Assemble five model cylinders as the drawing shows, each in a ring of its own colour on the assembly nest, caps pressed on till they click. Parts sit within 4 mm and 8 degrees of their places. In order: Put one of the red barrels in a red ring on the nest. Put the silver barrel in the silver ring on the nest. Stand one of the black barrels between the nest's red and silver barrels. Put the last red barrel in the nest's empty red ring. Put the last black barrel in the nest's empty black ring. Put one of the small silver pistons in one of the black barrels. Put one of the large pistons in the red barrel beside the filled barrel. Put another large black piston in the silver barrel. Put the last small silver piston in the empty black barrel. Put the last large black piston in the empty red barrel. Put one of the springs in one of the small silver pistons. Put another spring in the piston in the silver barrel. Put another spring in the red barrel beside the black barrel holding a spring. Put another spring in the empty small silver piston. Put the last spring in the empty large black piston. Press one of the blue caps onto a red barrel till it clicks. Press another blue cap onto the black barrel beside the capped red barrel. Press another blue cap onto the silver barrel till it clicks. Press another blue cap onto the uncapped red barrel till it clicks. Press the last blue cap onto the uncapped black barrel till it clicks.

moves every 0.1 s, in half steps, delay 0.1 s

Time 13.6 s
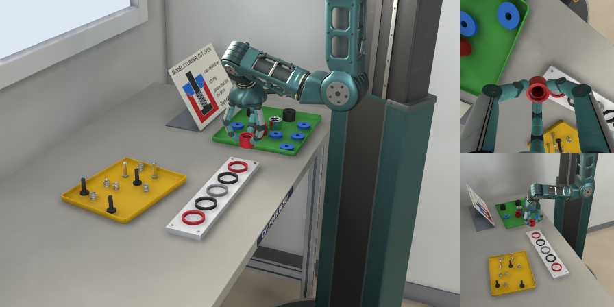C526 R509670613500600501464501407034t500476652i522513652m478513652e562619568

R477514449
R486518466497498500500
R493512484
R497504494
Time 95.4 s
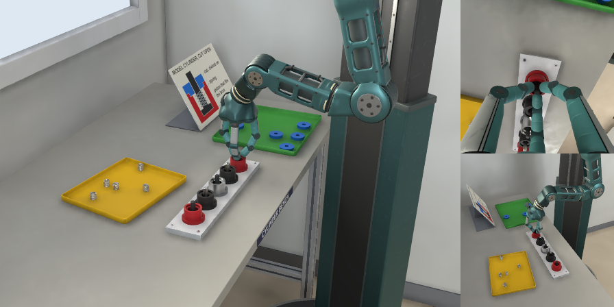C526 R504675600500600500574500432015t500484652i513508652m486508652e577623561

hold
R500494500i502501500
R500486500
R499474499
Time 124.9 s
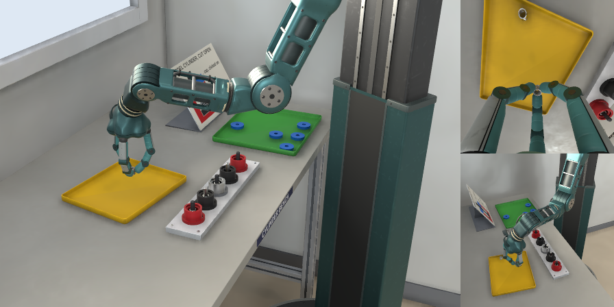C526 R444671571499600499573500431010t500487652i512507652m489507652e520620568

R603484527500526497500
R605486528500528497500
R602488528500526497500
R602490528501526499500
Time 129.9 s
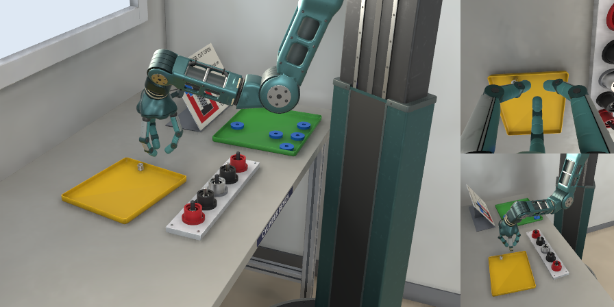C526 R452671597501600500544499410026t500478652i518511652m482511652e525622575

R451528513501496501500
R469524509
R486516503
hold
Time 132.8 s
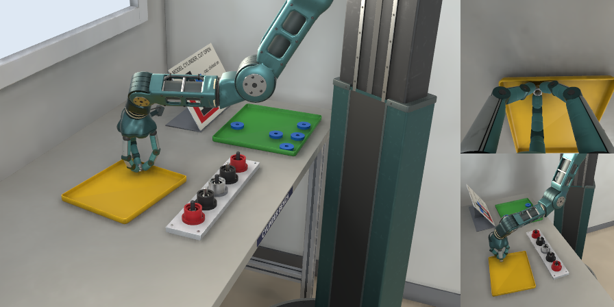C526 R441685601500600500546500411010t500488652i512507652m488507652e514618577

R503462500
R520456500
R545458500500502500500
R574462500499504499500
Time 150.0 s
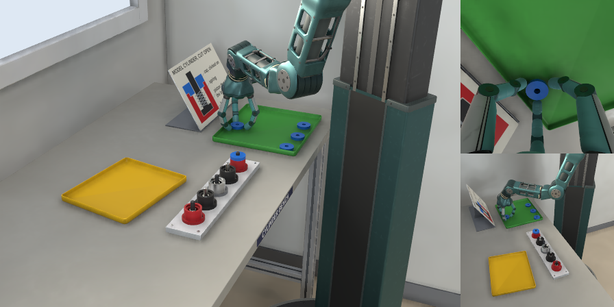C526 R504685669500600500513500401042t500471652i526515652m474515653e540623595

Rt500505500i496498500m505497500
Rt500505500i496498500m505497500
Rt500504498i495497498m506497498
Rt500512494i485491492m516491492
Rt500519490i475486486m525486485
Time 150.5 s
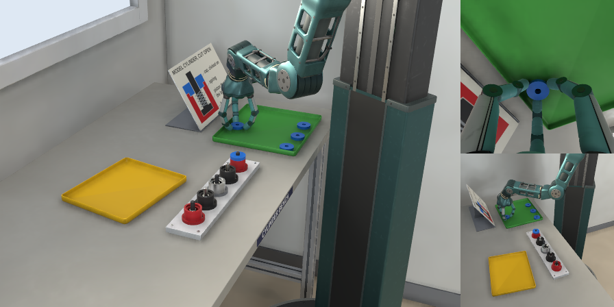C526 R504685669500600500513500401036t500475653i524514653m477513653e540623595

Rt500521490i473485485m527485484
R500498500
R500480500i473485485
R500462497
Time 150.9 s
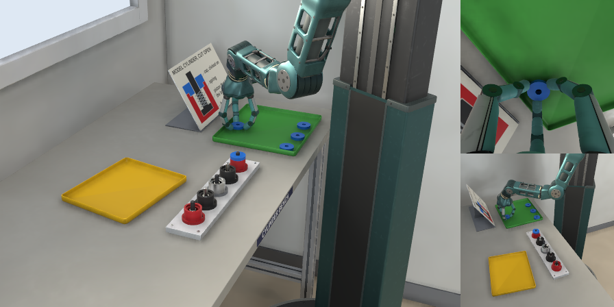C526 R505685669500600500513500401033t500477651i523513652m479512652e540623595

R499456479m526486485
R497460455
R496466428
R493468411
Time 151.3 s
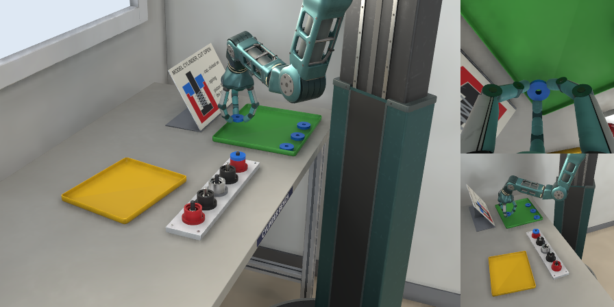C526 R504676663500600500513500401033t500477651i523513652m479512652e541624591

R491470398
R493472394
R493476394
R493480394
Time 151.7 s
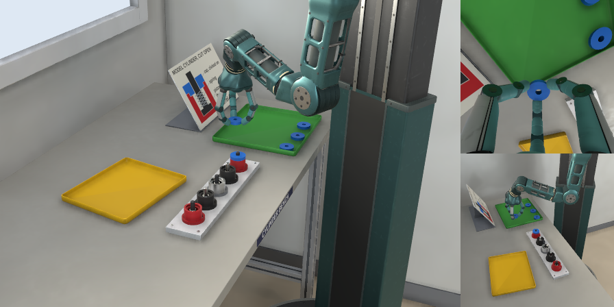C526 R502670642500600501513501401033t500477651i523513652m479512652e548627578

R493482391t500518492m526486485
R493482391i473485484m526487485
R493484391i473485484m526487485
R491488393i473485484m526487485
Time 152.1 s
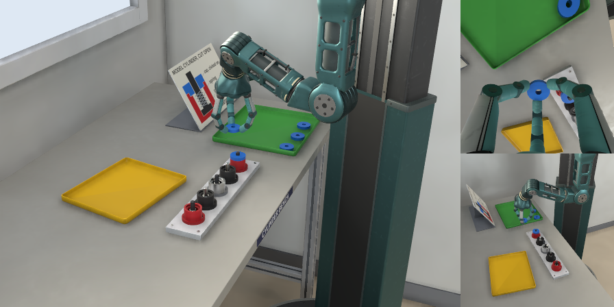C526 R501666620500600501513501401033t500477651i523513652m479512652e557627570

R491494393m526487485
R491502393i473485485m526487485
R491508401i473485485m527487485
R494512415m527487485
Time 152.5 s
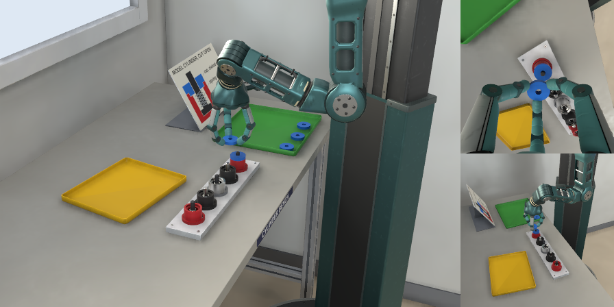C526 R499665597500600501513501401033t500477651i523513652m479512652e564626570

R494516438i472485484m527487485
R496518456i472485484m527487485
R497512477i472485484m527487485
Ri472485484m527488485
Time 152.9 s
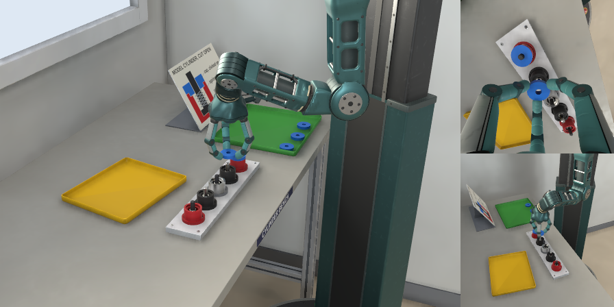C526 R498668585500600501513501401033t500477651i523513652m479512652e564626573

Ri472485484m527488485
Ri472485484m527488485
R500502500i472485484m527488485
R497510500i472485484m527488485
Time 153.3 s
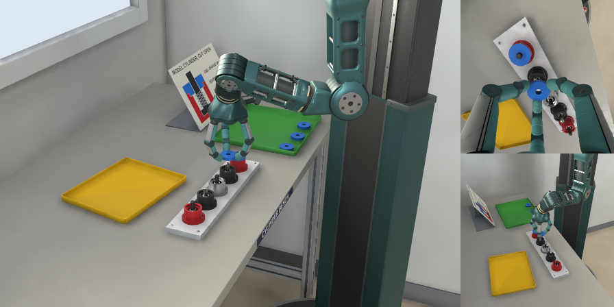C526 R498668585500600500513500401033t500477651i523513652m479512652e564626573

R497520500i472485484m527488485
R500526500i472485484m527488485
R501528501i472486484m527488485
R500524500i472486484m527488485
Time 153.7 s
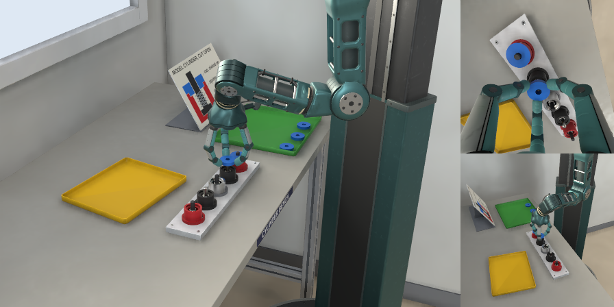C526 R498673585500600500513500401033t500477651i523513652m479512652e564626573

R500520500i472486484m527488485
R500514500i472486484m527489485
Ri472486484m527489485
R500500500i472486484m527489485
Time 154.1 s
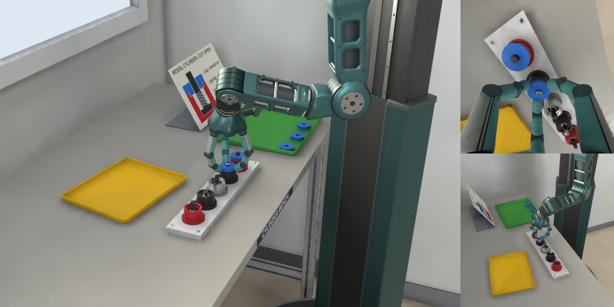C526 R498676585500600500513500401033t500477651i523513652m479512652e565626573

Ri472486484m527489485
R500502500i472486484m528489485
R500510500i472486484m528489485
R500520500i472486485m528489485
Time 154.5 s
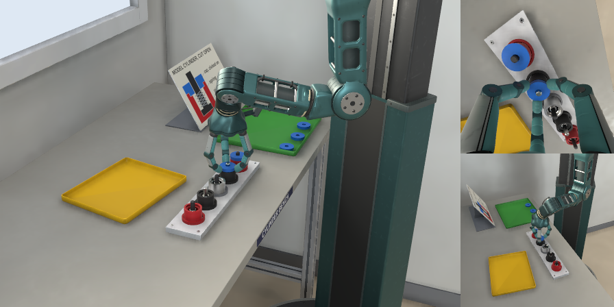C526 R498676585500600500513500401033t500477651i523513652m479512652e565626573

R500522500i472486485m528489485
R500522500t500519491i474485486
R500520500
hold
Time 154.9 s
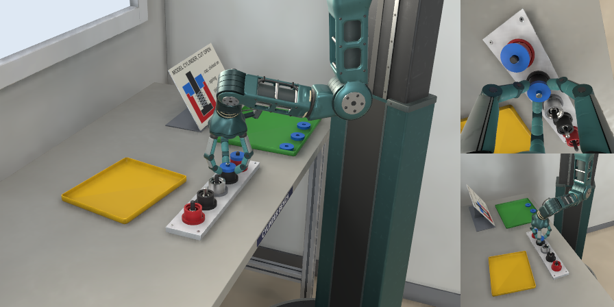C526 R497678585499600500513500401033t500478651i524514651m479512651e565626573

R501508499
R501498499
R501492499
R501488499
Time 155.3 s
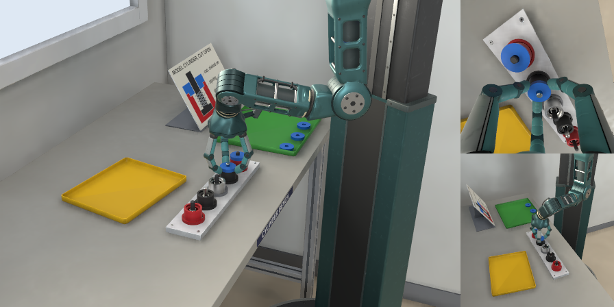C526 R498677585500600500513500401033t500478651i524514652m479512651e565626573

hold
R500496500
hold
hold
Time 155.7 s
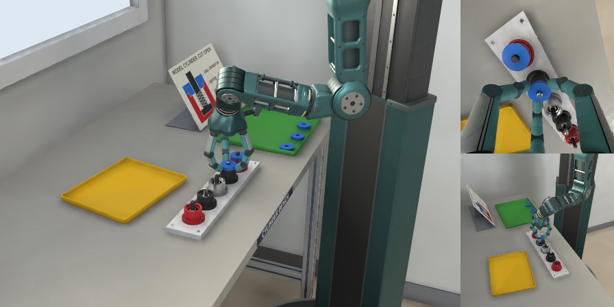C526 R498676585500600500513500401033t500478651i524514652m479512651e565626573

R500504500
R500508500
R500508500
hold
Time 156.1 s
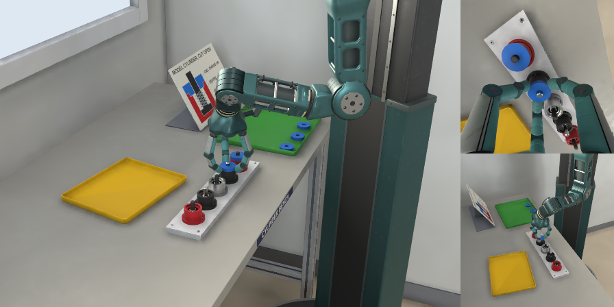C526 R498677585500600500513500401033t500478651i524514652m479512651e565626573

hold
hold
R500498500t500509496i485492494m513492494
Rt500499500i499500500m501500500
R500498500i501500500m499500500
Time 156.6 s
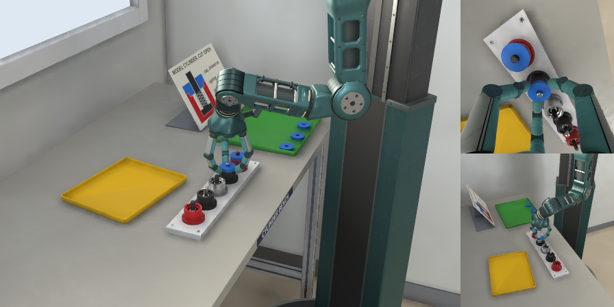C526 R497677585500600500513500401034t500478651i525514652m479512652e565626573

R500498500t500499500i501501500m499501500
Rt500499500i501501500m499501500
Rt500498500i502501500m498501500
Rt500496499i503502499m497502499
Rt500497499i502501499m498501499
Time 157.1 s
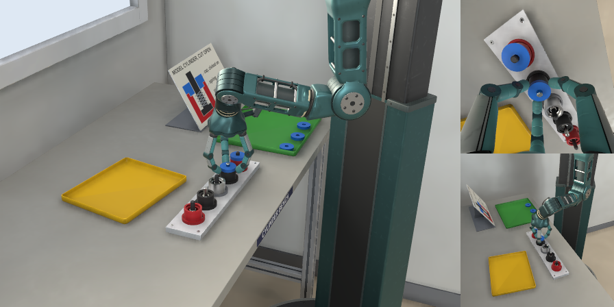C526 R497677585500600500513500401039t500475651i527516653m476514652e565626573

Rt500496501i500500499m498501500
R501486499t500496502i499500501m498501501
R501466499t500496502m498501501
R507454513500504500500m498501501
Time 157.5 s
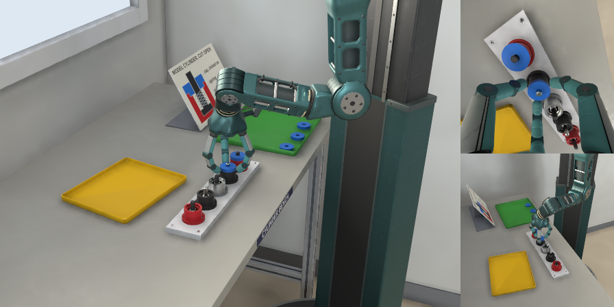C526 R498676585500600500513500401045t500470651i528516652m474515652e565626573

R520454531500510500500t500498500
R537464556500520500500
R553478578500528500500t500499500
R560488590500532500500
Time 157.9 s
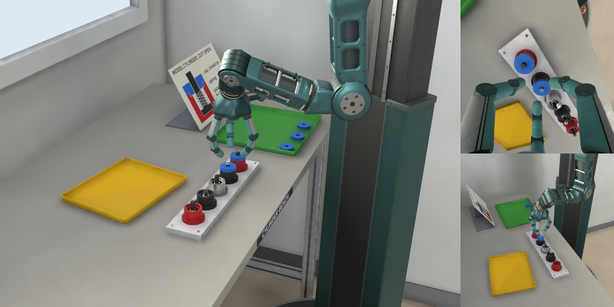C526 R501667591500600500506500400048t500468652i528516653m472516653e567626572

R563494596501534499500
R564500597501534499500
R563506599501534499500
R561510597501534499500
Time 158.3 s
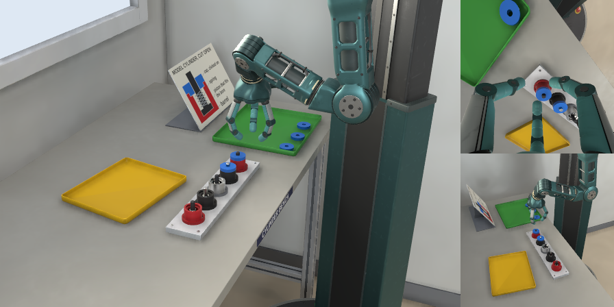C526 R515665611500600499482499402048t500467652i528516653m472516653e568625564

R561512597503534497500
R564514597504534499500
R564516597504534499500
R563518599501534499500
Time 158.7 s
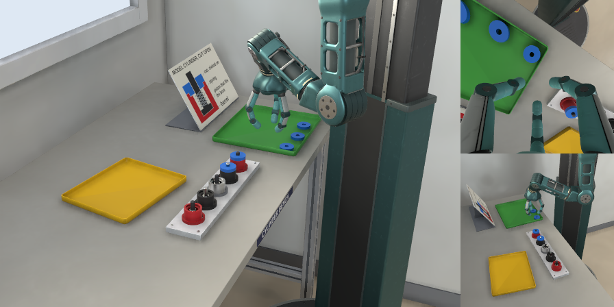C526 R528667630499600499459499409048t500467652i528516653m472516653e559626564

R563518599501536499500
R561520597501534499500
R561522597503534497500
R557524590503532497500
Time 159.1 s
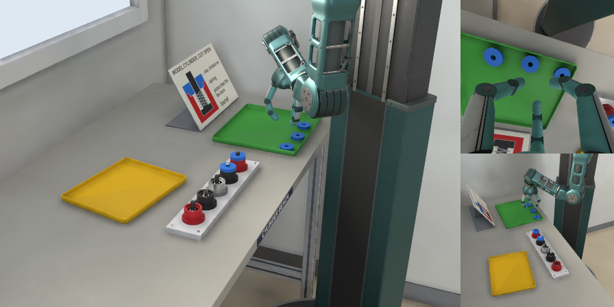C526 R541671650499600499438499422048t500467652i528516653m472516653e552627576

R551526582501528499500
R538526564501522499500
R527524544501516499500
R514516523
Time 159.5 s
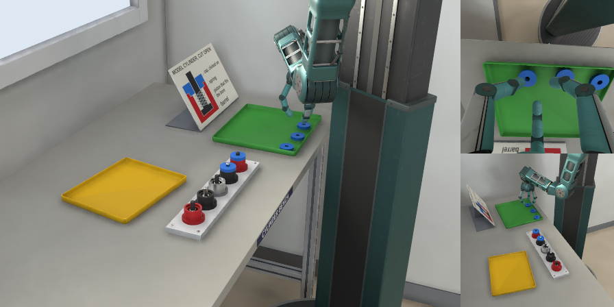C526 R552676667500600499423499436048t500467652i528516653m472516653e550625591

R506506508
hold
hold
R499518501
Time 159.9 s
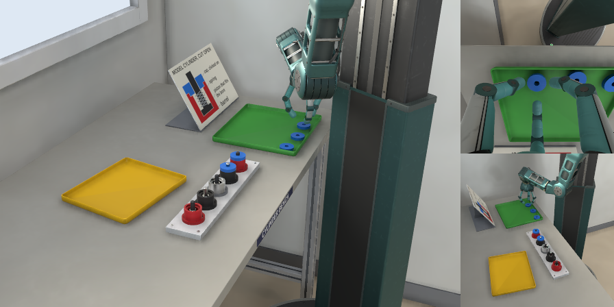C526 R554678670500600500421500439048t500467652i528516653m472516653e550624594

R499532501
R499534501500502500500
R500526500
R500516500
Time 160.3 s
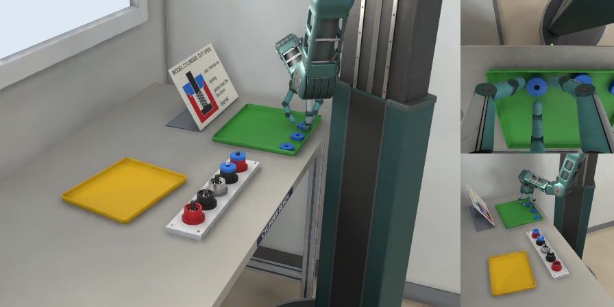C526 R554683670500600499421500439048t500467652i528516653m472516653e550624594

hold
hold
R500502500t500502500i497498500m503498500
Rt500504500i495497500m505497500
